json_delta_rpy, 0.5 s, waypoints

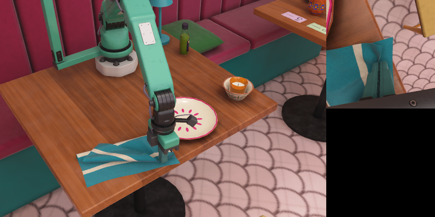R 543 -165 768, 0 0 -100, 98 -18 0, 1. Camera 1139 -616 1578, -62 46 -64, 60 80 1

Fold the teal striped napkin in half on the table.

{"arm": {"position": {"x": -23.4, "y": 7.4, "z": 50.8}, "rotation": {"roll": 0.0, "pitch": -0.1, "yaw": -3.7}}}
